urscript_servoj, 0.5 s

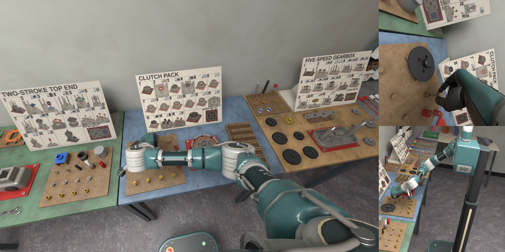R joints 45 9 -84 87 -2 -88 51, 520 63 866, 19 -47 -86, 94 33 3, 2, tips 15 34 125, 16 59 126, 7 44 67, -10 42 60, -21 40 54. Torso joints 814. Base. Head -11 53. Camera 127 -15 1527, 59 -11 -80, -19 -98 0
servoj([0.7872, 0.1558, -1.4687, 1.5156, -0.0413, -1.5358, 0.8831])
rq_move(248)
set_thumb([0.015, 0.034, 0.125])
set_index([0.016, 0.059, 0.126])
set_middle([0.007, 0.044, 0.067])
set_ring([-0.010, 0.042, 0.060])
set_little([-0.021, 0.040, 0.054])
set_torso([0.814])
set_base([0.000, 0.000, 0.0000])
set_head([-0.1923, 0.9243])

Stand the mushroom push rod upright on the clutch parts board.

servoj([0.7803, 0.1534, -1.4748, 1.5114, -0.0591, -1.5325, 0.8949])
rq_move(255)
set_thumb([0.015, 0.040, 0.123])
set_index([0.017, 0.053, 0.124])
set_ring([-0.010, 0.041, 0.060])
set_little([-0.021, 0.041, 0.054])
set_base([0.000, 0.000, -0.0002])
